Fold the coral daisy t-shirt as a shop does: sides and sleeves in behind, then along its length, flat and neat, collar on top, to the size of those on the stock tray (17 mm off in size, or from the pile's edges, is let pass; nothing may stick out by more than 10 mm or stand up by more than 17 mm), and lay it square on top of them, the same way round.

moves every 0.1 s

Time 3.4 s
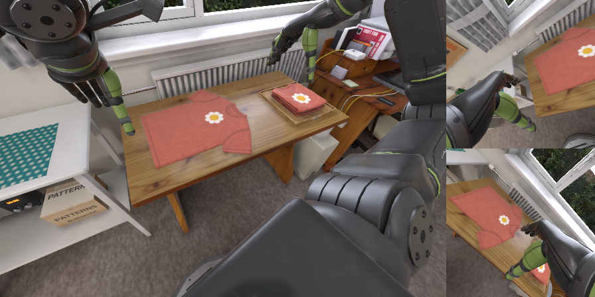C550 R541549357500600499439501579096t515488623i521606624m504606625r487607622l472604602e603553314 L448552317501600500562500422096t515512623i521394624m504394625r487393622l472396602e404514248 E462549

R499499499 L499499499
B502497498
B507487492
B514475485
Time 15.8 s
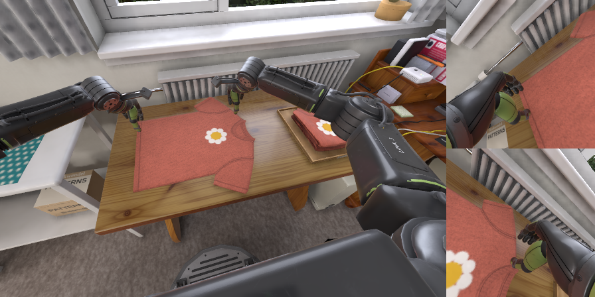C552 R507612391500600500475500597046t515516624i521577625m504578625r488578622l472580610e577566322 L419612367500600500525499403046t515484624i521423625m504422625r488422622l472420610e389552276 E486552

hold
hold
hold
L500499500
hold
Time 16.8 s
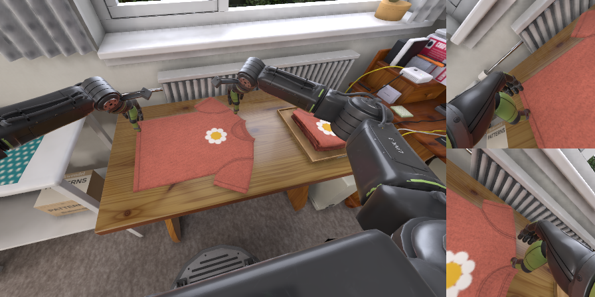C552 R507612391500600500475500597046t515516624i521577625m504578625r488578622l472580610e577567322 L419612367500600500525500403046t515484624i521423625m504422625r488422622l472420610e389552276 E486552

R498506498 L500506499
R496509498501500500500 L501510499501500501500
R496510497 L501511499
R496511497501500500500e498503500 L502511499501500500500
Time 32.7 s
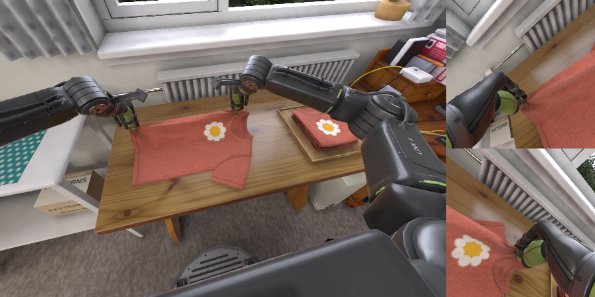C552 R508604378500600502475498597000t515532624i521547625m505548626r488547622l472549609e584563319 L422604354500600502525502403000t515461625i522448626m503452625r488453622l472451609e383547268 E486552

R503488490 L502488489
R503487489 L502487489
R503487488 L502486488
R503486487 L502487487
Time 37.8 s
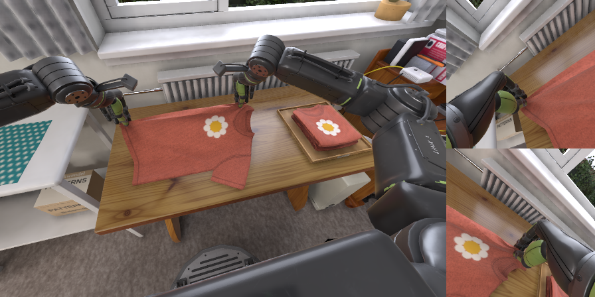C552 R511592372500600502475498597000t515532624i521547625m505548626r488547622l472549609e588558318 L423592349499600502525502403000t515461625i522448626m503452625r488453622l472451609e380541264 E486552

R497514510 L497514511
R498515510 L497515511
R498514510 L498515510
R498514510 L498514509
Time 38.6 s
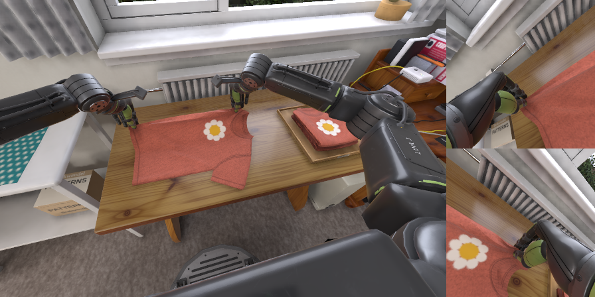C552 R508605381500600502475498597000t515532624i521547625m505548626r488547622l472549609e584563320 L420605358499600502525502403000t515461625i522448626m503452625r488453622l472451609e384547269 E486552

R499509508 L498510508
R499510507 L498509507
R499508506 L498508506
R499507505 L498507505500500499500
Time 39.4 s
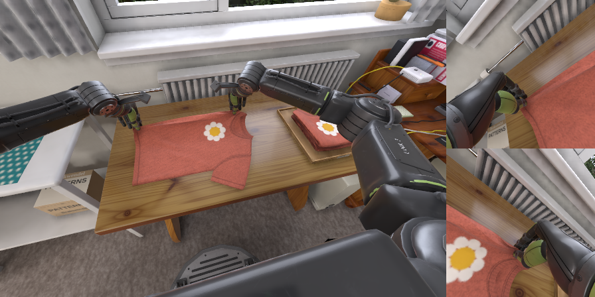C552 R507612386500600502475498597000t515532624i521547625m505548626r488547622l472549609e580566320 L419612363500600502525502403000t515461625i522448626m503452625r488453622l472451609e387550273 E486552

L499498499
hold
hold
hold
R500500501 L500500501
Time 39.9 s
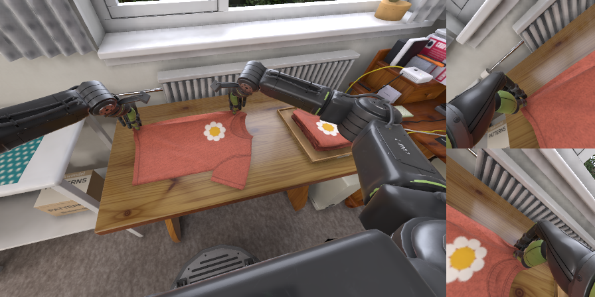C552 R507611386499600502475498597000t515532624i521547625m505548626r488547622l472549609e580566320 L419611363500600502525502403000t515461625i522448626m503452625r488453622l472451609e386550273 E486552

R500502503 L499502503
R499504504 L499503504
R499504504 L499503505
R499503505 L499504506
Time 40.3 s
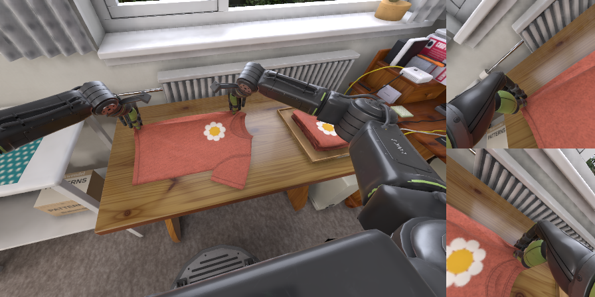C552 R507614388500600502475498597000t515532624i521547625m505548626r488547622l472549609e579567321 L418613366500600502525502403000t515461625i522448626m503452625r488453622l472451609e388551274 E486552

R498504506 L498504506
R498504507 L498504507
R499504508 L498504508
R498503509 L498504509
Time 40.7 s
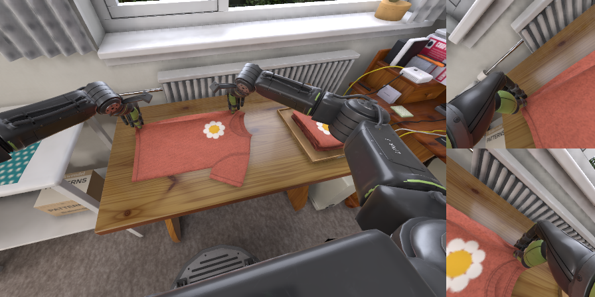C552 R506616392500600502475498597000t515532624i521547625m505548626r488547622l472549609e576568322 L417616369500600502525502403000t515461625i522448626m503452625r488453622l472451609e390553276 E486552

R498503509 L498503509
R498502509 L498503509
R498502509 L498503509
R498502509 L497503509
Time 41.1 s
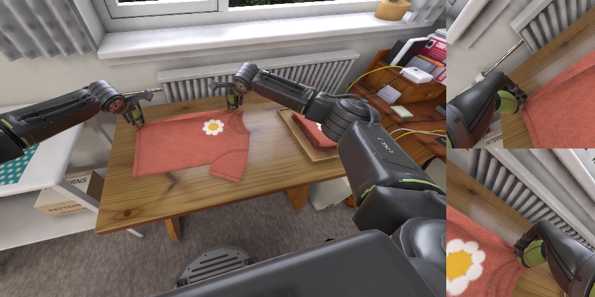C552 R505617396500600502475498597000t515532624i521547625m505548626r488547622l472549609e572568323 L416617374500600502525502403000t515461625i522448626m503452625r488453622l472451609e393555279 E486552

R498503508 L498503509
R498503508 L498503508
R499503507 L498503507
R499503506 L498503506
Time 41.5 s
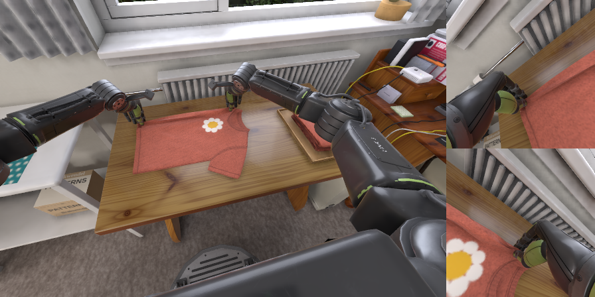C552 R503619400500600502475498597000t515532624i521547625m505548626r488547622l472549609e568569323 L415619378499600502525502403000t515461625i522448626m503452625r488453622l472451609e396556281 E486552

R499503505 L498503505
R499502504 L499502505500500500500
R499501503 L500502504
hold
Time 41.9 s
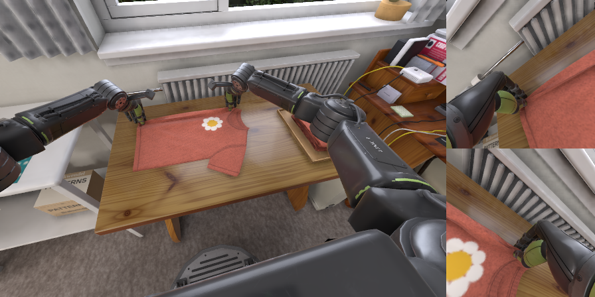C552 R503621402499600502475498597000t515532624i521547625m505548626r488547622l472549609e566569324 L415621380500600502525502403000t515461625i522448626m503452625r488453622l472451609e398558283 E486552

R501499500
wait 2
R500499499
Rt505540480 Lt506457475m502511494
R500499500t503529488i498489494m500497496r499507501l498506501 L499499500t504470485i498516493m501501497r499492501l498493501
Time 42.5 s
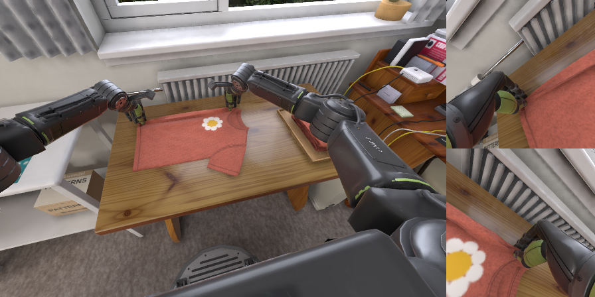C552 R503621402499600502475498597000t515532624i521547625m505548626r488547622l472549609e566569324 L415621380499600502525502403000t515461625i522448626m504452625r488453622l472451609e398558283 E486552

R500499502t500505498i500511501m499511499r499517501l498517502 L499499502t501500497i500493500m500487500r499479502l498483502
R499498503t500485501i501524501m499527500r499525501l500528500 L500499502t499522500i499480500m499476501r499470501l499476500
R499498503t500479501i503525500m500526500r500523500 L500499502t499527500i499477498m500474500r501481499l502478499
R499498502t500481501i502521499m500518500r501513498 L499498502t499522501i499481498m500484499r501492498
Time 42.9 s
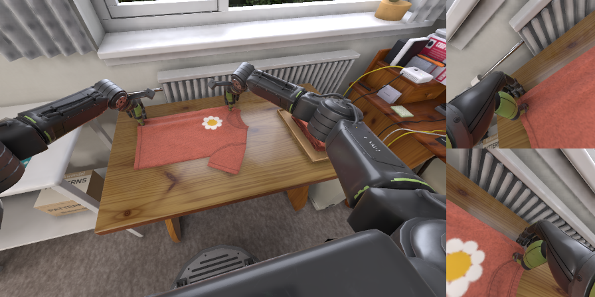C552 R503621404500600502475498597033t515523624i520569626m504571625r486572623l471575610e564569324 L414621381499600502525502403032t515477624i522430626m504429626r487426623l471427610e399558284 E486552

R499498502t500493500i501509499m500506500r501506498l501505499 L499498502t500508500i499492499m500494499r501496498l501493499
R499498502t500499500i500502500 L500498502t500501500i499499500
R499498502 L500499502r500498500
R499498502t500501500 L500499502
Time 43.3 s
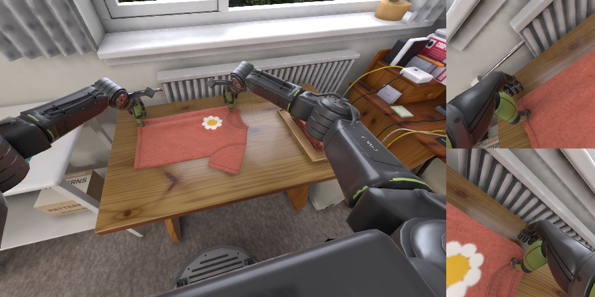C552 R502621405500600502475498597047t515516624i521578625m504578625r487578621l472580609e562569324 L414621383499600502525502403047t515484624i521423625m504423625r488422621l472420609e401558285 E486552

R500498502 L500499502
R499498502 L499498502
R499499502 L499498502
R499499502 L500498503
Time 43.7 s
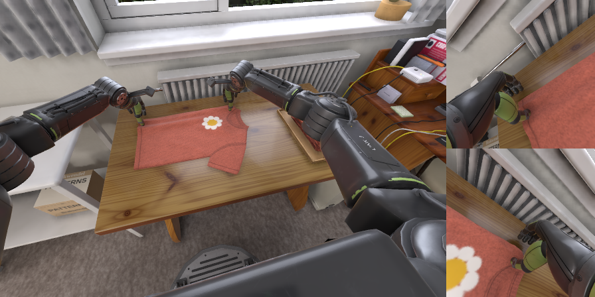C552 R502621406500600502475498597046t515516624i521577625m504578625r487578621l472580609e561569325 L414620384499600502525502403046t515484624i521423625m504423625r487422622l472420609e402559286 E486552

R500498502 L500499503
R500498502 L500499502
R499499502 L500498501
R499499501 L500498500
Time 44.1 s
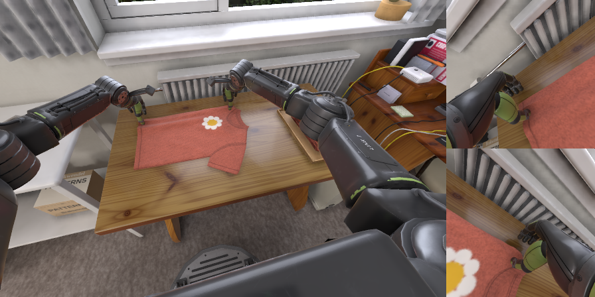C552 R502620408499600502475498597046t515516624i521577625m504578625r487578621l472580609e559569325 L413621385499600502525502403046t515484624i521423625m504423625r487422622l472420609e404559287 E486552

hold
hold
R501493498 L500493499
R501487498 L500488499
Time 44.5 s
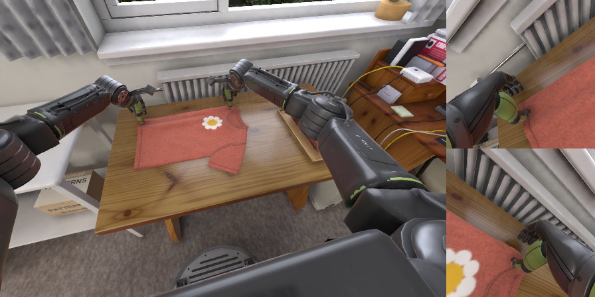C552 R502620408500600502475498597046t515516624i521577625m504578625r487578621l472580609e559568325 L413620385499600502525502403046t515484624i521423625m504423625r487422622l472420609e404559287 E486552

R500483498 L500484498e499491500
R500483496e502491502 L500484496e499490500
R501484495e504492501 L501484495
R502485494e506493500 L502485494
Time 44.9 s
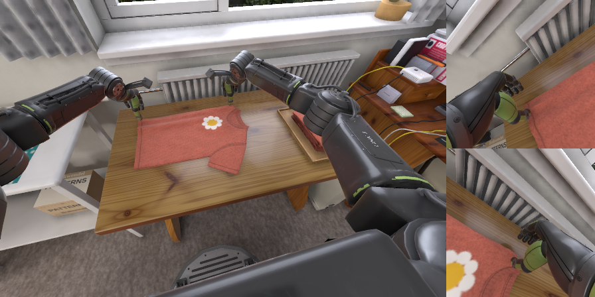C552 R502613407500600502475498597046t515516624i521577625m504578625r487578621l472580609e561565325 L414613385499600502525502403046t515484624i521423625m504423625r487422622l472420609e402555286 E486552

R502486489 L502485490
R503486484 L503486486
R504487478 L505487480
R505489474 L506488476
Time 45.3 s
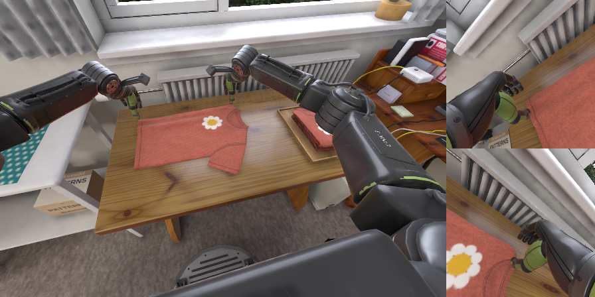C552 R503607401500600502475498597046t515516624i521577625m504578625r487578621l472580609e568563324 L415607379499600502525503403046t515484624i521423625m504423625r487422622l472420609e396551282 E486552

R505491471 L507490473
R505493470 L507492473e484493485
R505495472 L506495474e486493486
R505498474 L506497475500500500500e489495489
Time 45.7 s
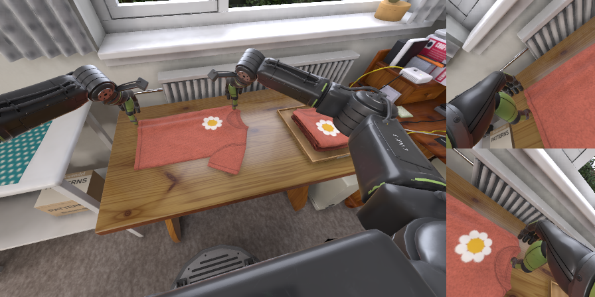C552 R506605389499600503475497597046t515516624i521577625m504578625r487578621l472580609e578563322 L418605368500600503525503403046t515484624i521423625m504423625r487422622l472420609e389548275 E486552

R505500474 L506499476
R505500475 L506500477
R505500476 L506500478
R505502477 L506501479
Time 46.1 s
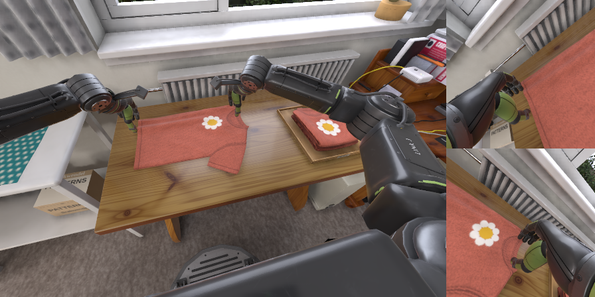C552 R508605378499600502475498597046t515516624i521577625m504578625r487578621l472580609e585564319 L421605358500600503525503403046t515484624i521423625m504423625r487422622l472420609e384547270 E486552

R504502478e510499495 L505502479
R504503479e510498495 L505503480
R504504482 L504504483
R503505483 L504505484
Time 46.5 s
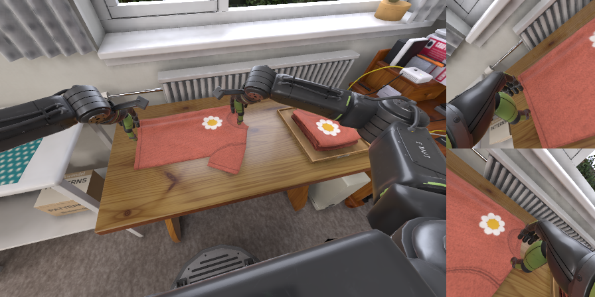C552 R510607369499600502475498597046t515516624i521577625m504578625r487578621l472580609e589564317 L423607350500600502525502403046t515484624i521423625m504423625r487422622l472420609e381548266 E486552

R503504486 L504504486
R502503489 L503503489
R502501493
L500499498
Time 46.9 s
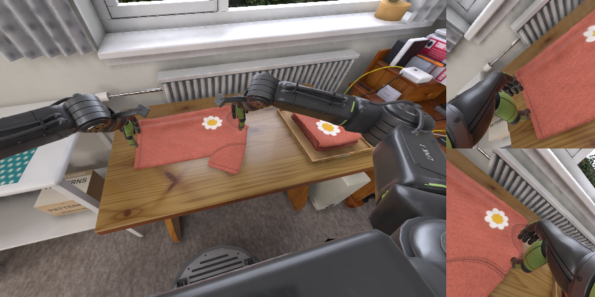C552 R511608365499600502475498597046t515516624i521577625m504578625r487578621l472580609e592565315 L425608346500600502525502403046t515484624i521423625m504423625r487422622l472420609e380549264 E486552

R500499499
hold
hold
hold
R501504499 L501504498
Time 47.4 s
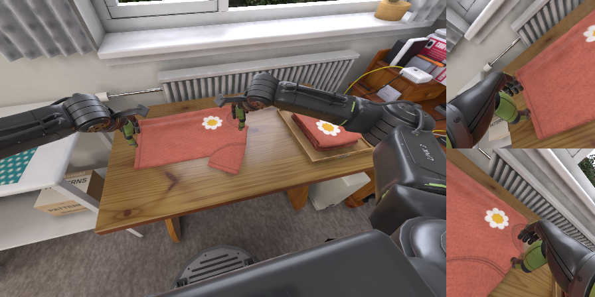C552 R511608365499600502475498597046t515516624i521577625m504578625r487578621l472580609e592565315 L424608345500600502525502403046t515484624i521423625m504423625r487422622l472420609e380549264 E486552

R501509498 L501509496
R501513498 L502513495
R500513498 L502514495
R501515498 L502515495e501505501
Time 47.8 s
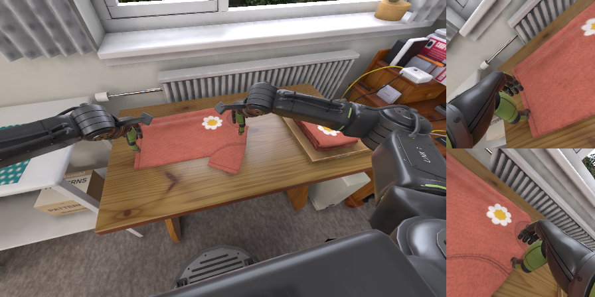C552 R511615364499600502475498597046t515516624i521577625m504578625r487578621l472580609e592568315 L425614344500600502525502403046t515484624i521423625m504423625r487422622l472420609e379551264 E486552

R501515498 L501515495e501504501
R501513499 L501513496
R501512499 L501511497
R500509499 L501509498
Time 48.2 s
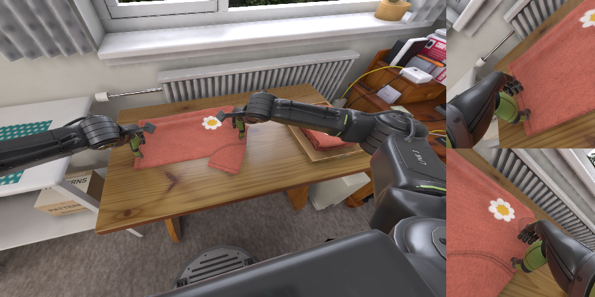C552 R512621364499600502475498597046t515516624i521577625m504578625r487578621l472580609e592571314 L426620342500600502525502403046t515484624i521423625m504423625r487422622l472420609e379554264 E486552

R500507498 L500508499
R500505499 L500505499
R500503500 L500503499
R500502499 L500502499
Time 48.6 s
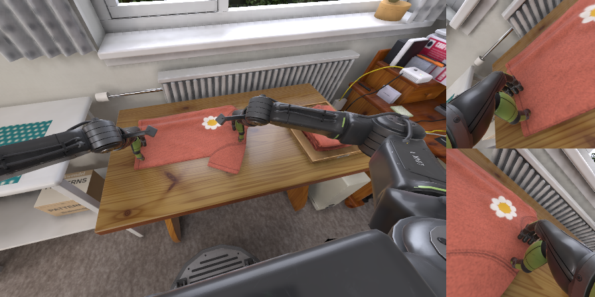C552 R511623364499600502475498597046t515516624i521577625m504577625r487578621l472580609e592572313 L426623342500600502524502403046t515484624i521423625m504423625r487422622l472420609e380555264 E486552

R500501499 L500501500
hold
L500500499
hold
Rt500500501
Rt500505500i500495500m500495500r500495500l500496500 Lt500495500i500504500m500505500r500505500l500504500
R500501500 L500500501
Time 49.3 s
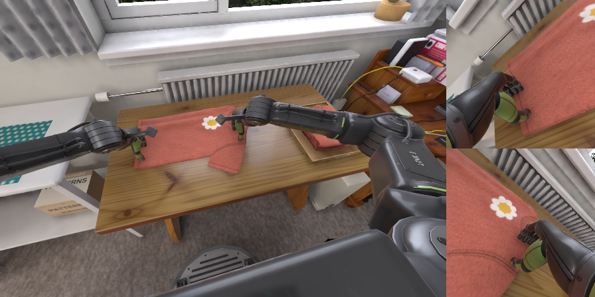C552 R511623364499600502475498597046t515516624i521577625m504577625r487578621l472579609e592572314 L425623342500600502525502403046t515484624i521423625m504423625r487422622l472420609e380556264 E486552

R500501502i500495500m500495500r500495500l500496500 L499500502i500504500m500505500r500505500l500504500
R500501503t501504500i500495500m500495500r500495500l500496500 L499500502t500496500i500504500m500505500r500505500l501505500
R500501503t500504500m500495500r500495500l500495500 L499500503t500496500i500504500m500505500r500505500l501505500
R500501502t500504500i500495500m500495500r500495500l500495500 L500500503t500496500i500504500m500505500r500505500l500505500
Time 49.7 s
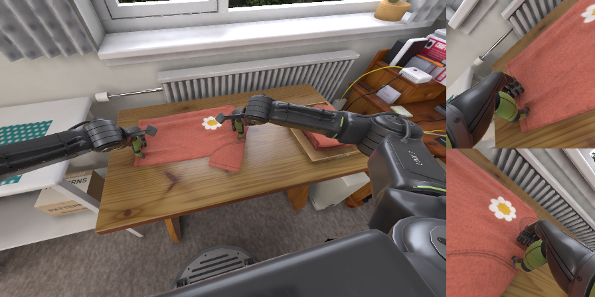C552 R511623365499600502475498597034t515520624i521570625m504569625r487570621l472573609e591572314 L425623344500600502525502403034t515479624i521430625m504431625r487431622l473428609e380556265 E486552

R500501502t500505500i500495500m500495500r500495500l500495500 L500500502t500496500i500504500m500505500r500505500l500504500
R500501503i500495500m500495500r500495500l501495500 L499500502t500496500i500504500m500505500r500505500l500505500
R499501503t500505500i500495500m500495500r500495500l501494500 L499500502t500496500i500504500m500505500r500505500l500505500
R499501503t500505500i500495500m500495500r500495500l500494500 L499500503t500495500i500504500m500505500r500505500l500505500
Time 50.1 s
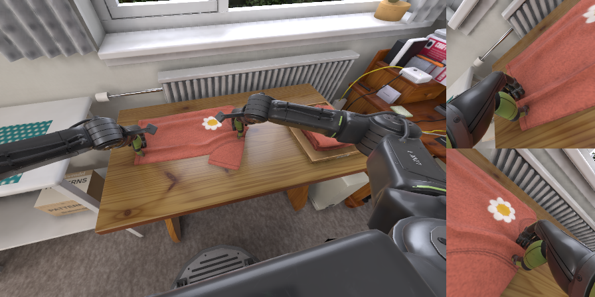C552 R511623367499600501475498597025t515523624i521563625m504563625r487564621l473566609e590572314 L425623345500600502524502403024t515475624i521435625m504437625r487437622l472434609e381556266 E486552

R500501502t500506500i500495500m500495500r500495500l500495500 L499500503t500495500i500504500m500505500r500505500l500506500
R500502502t500506500i500495500m500495500r500495500l500494500 L500500502t500495500i500504500m500505500r500506500l500506500
R500502502t500506500i500495500m500495500r500495500l500494500 L500500502t500495500i500504500m500505500r500506500l500506500
R500502503t500507500i500495500m500495500r500495500l500494500 L499500502t500495500i500504500m500505500r500506500l500506500
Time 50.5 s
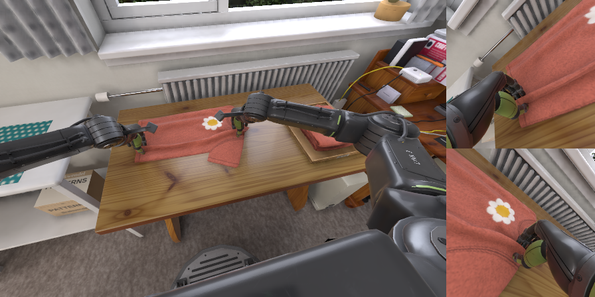C552 R510623368499600502475498597014t514528625i521557626m504557626r487557622l472558610e590572315 L425623346500600502525502403013t515470625i521440625m504443625r487444622l472441609e381556266 E486552

R500502503t501507500i500495500m500494500r500495500l500494500 L499500503t500495500i500504500m500505500r500506500l500506500
R500502502t501507500i500494500m500494500r500495500l500494500 L499500503t500494500i500504500m500505500r500506500l500506500
R500502502t500508499i500494499m500494499r500495500l500494500 L500500502t500494500i500504500m500505500r500505500l501506500
Rt500508499i500494498m500495499r500495500 L500500501t500494500i500504501m500505500
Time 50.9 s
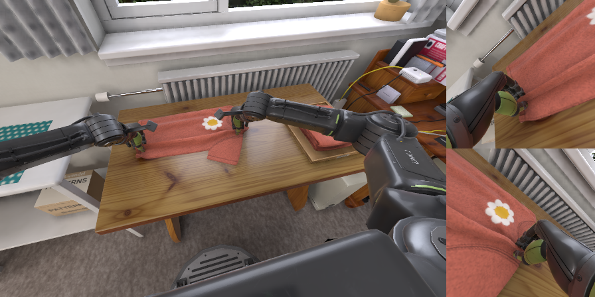C552 R510623369499600502475498597002t515533625i521551626m504550626r487551622l472551610e589572315 L424623348500600502525502403003t515465625i521445625m504449626r487451622l472449610e381556267 E486552

Rt501512497i500494498m500497499r500496500 Lt500493499i500504500m500505499
Rt503528489i498486494m501493496 Lt500495499i500506499
Rt506542478i497478489m501489493 Lt501487496i500506498m501504498
Rt507545474i498475487m501487492 Lt503471488i499514494m501508496
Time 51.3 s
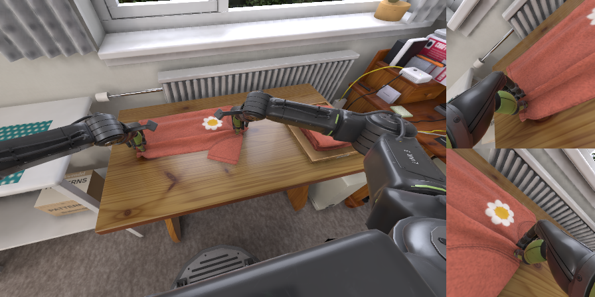C552 R510623369499600502475498597000t514536625i518550625m505550626r487547622l472549610e589572315 L424623348500600502524502403000t515464626i521448626m504451626r487453622l473451610e382556267 E486552

Rm500487493 Lt505457477i498522489m502512493
Lt506454473i498524487m502514492
Lm503511493
Li498526487m503511494
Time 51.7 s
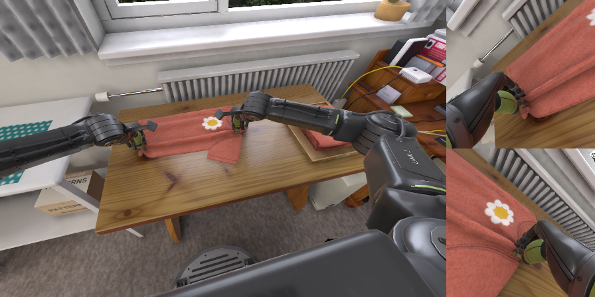C552 R510623369499600502475498597000t516536625i522550625m504548625r487547622l472549610e589572315 L424623348500600502524502403000t516461625i521447626m503453625r487453622l473451610e381556267 E486552

Li498526487
R500501499 Lt506456474
R500498499 L499497499t506455474m502512493
R500495500 L500494499
R500491500t505544475 L500491500m502513493
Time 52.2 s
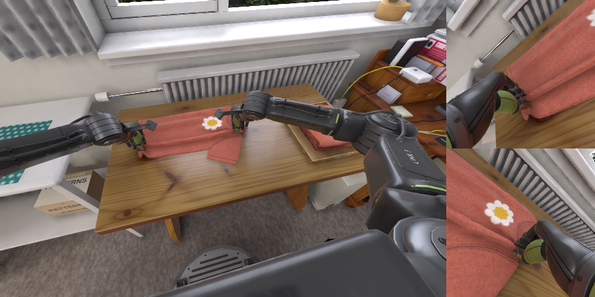C552 R510622369499600502475498597000t516537625i522550625m504547625r487547622l472549610e589572315 L424622348500600502524502403000t516461625i521447626m504452626r487453622l473451610e381555266 E486552

R500488500e501492502 L500488500
R500487501 L499487500i497527486
R500487502 L499486501e501490502
R499486503 L499486503
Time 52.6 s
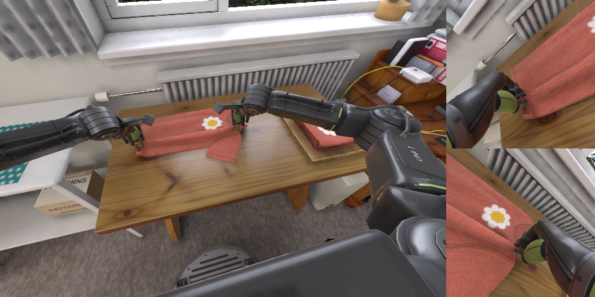C552 R510617370499600502475498597000t516537625i522550626m504547625r487547622l472549610e589569316 L424617348500600502525502403000t516461625i522447626m503453626r487453622l473451610e381552266 E486552

R499484505 L499485505
R500484506 L498485505
R499484506 L497483506
R499484507 L498484507
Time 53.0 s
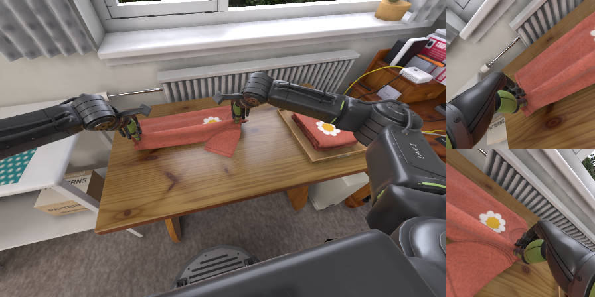C552 R509611373499600502475498597000t516537625i522550626m504547625r487547622l472549610e588566317 L423611351500600502525502403000t516461625i522447626m503453626r487453622l473451610e382549267 E486552

R499484507 L498484507
R499484508501501500500 L497484507501500501500
R498483508502500500500 L497484508
R498484508 L498484508501500500500
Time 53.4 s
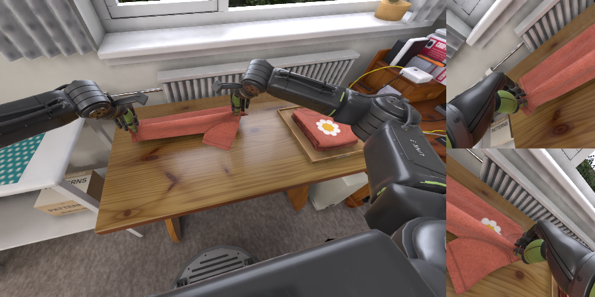C552 R509604376499600503475497597000t516537625i522550626m504547625r487547622l472549610e586564319 L422605355499600503525503403000t516461625i522447626m503453626r487453622l473451610e383547268 E486552

R498484509502500501500 L498483509502500500500
R498484510 L497484509502500501500
R498484510502500500500 L497485509502500501500
R498484510502500500500 L497485510502500500500
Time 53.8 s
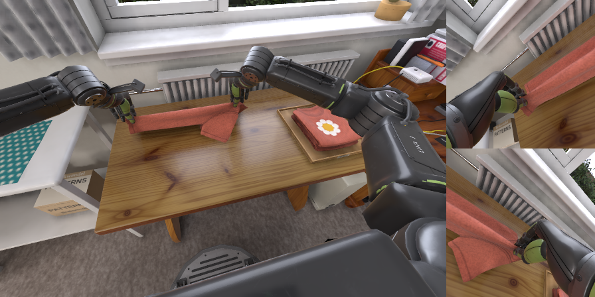C552 R508598381499600505475495597000t516537625i522550626m504547625r487547622l472549610e584561320 L420598359498600505525506403000t516461625i522447626m503453626r487453622l473451610e384545269 E486552

R498485511502500501500 L497485511502500500500e505492505
R498487511502500501500 L497486511
R498487511 L498487511502500501500
R498487512502500500500 L497488511
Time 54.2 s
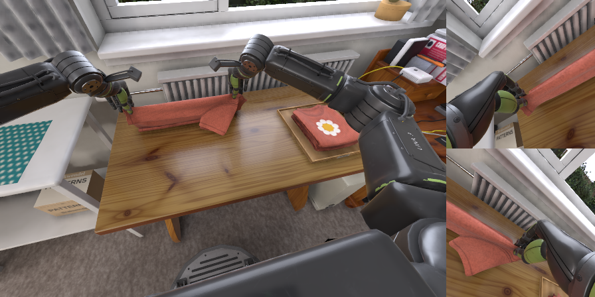C552 R506592386498600508475492597000t516537625i522550626m504547625r487547622l472549610e581559321 L419592364498600508525508403000t516460625i522447626m503453626r487453622l473451610e386542271 E486552

R497488512502500500500e492491504 L497488511502500500500
R497489511e493492503 L497489511
R498490511502500501500 L497490512501500500500
R498491512 L497491512501500501500
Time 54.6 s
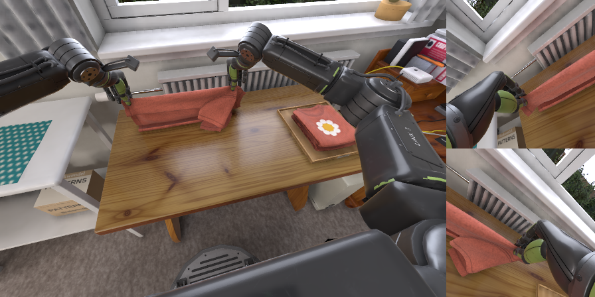C552 R505588392497599510475490596000t516537625i522550626m504547625r487547622l472549610e578556323 L418588370498600510525510404000t516460625i522447626m503453626r487453622l473451610e388541274 E486552

R498491512 L497492511502500501500
R498491511501500500500 L497492511
R497492510502500500500 L497493510501500500500
R498493510 L497493510501500500500
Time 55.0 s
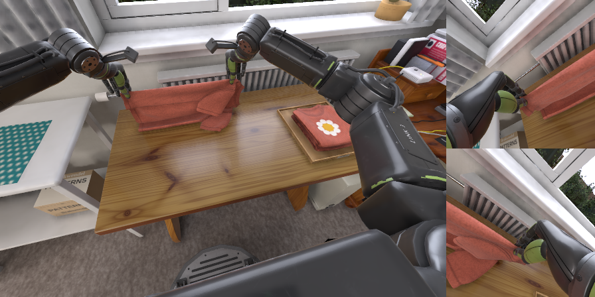C552 R504585398497599511475488596000t516537625i522550626m504547625r487547622l472549610e574555324 L416585375497599511525512404000t516460625i522447626m503453626r487453622l473451610e391540276 E486552

R498494510 L498494509
R498494509501500500500 L498495508501500500500
R499495508502501500500 L497495508
R499495506 L498496507501500500500
